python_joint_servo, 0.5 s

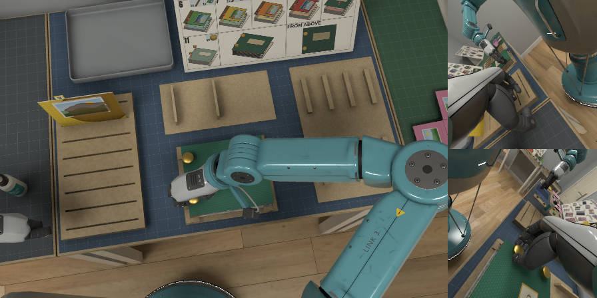R joints 122 50 -122 129 102 -34 -21, 385 -105 59, 0 0 -100, 2 100 0, 15, tips 14 31 123, 24 62 125, 5 60 124. L joints 113 82 -104 135 114 -58 -44, 345 227 94, 0 0 -100, -1 100 0, 23, tips 16 -20 106, 17 -73 107, 6 -44 74. Torso joints 205. Base. Camera 199 -143 979, 29 -4 -95, -14 -99 0
right.servo_j([2.128, 0.865, -2.128, 2.251, 1.787, -0.588, -0.371])
right.gripper.move(0.015)
right.move_thumb(0.014, 0.031, 0.123)
right.move_index(0.024, 0.062, 0.125)
right.move_middle(0.005, 0.060, 0.124)
left.servo_j([1.981, 1.433, -1.807, 2.358, 1.987, -1.017, -0.774])
left.gripper.move(0.023)
left.move_thumb(0.016, -0.020, 0.106)
left.move_index(0.017, -0.073, 0.107)
left.move_middle(0.006, -0.044, 0.074)
torso.move(0.205)
base.move(0.000, 0.000, 0.000)

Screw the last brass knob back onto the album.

right.servo_j([1.940, 0.938, -1.950, 2.484, 0.945, -0.842, 0.814])
right.gripper.move(0.000)
right.move_thumb(0.019, 0.053, 0.115)
right.move_index(0.022, 0.050, 0.121)
right.move_middle(0.005, 0.051, 0.120)
left.servo_j([1.950, 1.433, -1.787, 2.357, 1.979, -1.014, -0.776])
left.move_thumb(0.016, -0.020, 0.107)
left.move_index(0.016, -0.073, 0.107)
left.move_middle(0.007, -0.044, 0.073)
torso.move(0.207)
